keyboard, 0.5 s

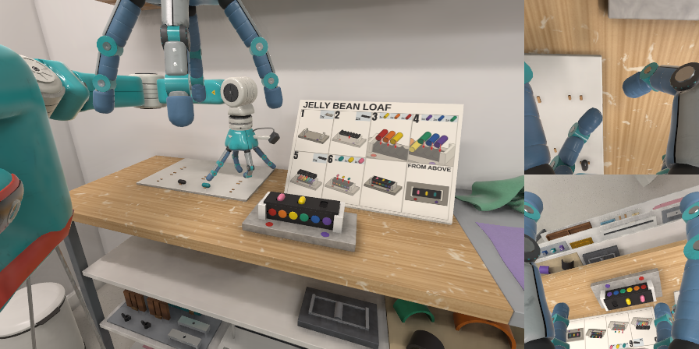R -62 21 239, 0 100 0, -15 0 99, 126, tips 0 -73 123, 72 0 123, 0 72 123, -72 0 123. L -55 258 657, 0 100 0, 45 0 -89, 28, tips 0 21 111, 92 0 112, 0 -21 112, -92 0 112. Base. Camera 348, 0 37 93, 100 1 0

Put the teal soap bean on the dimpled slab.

L> a70 f17 w55 e19 x1
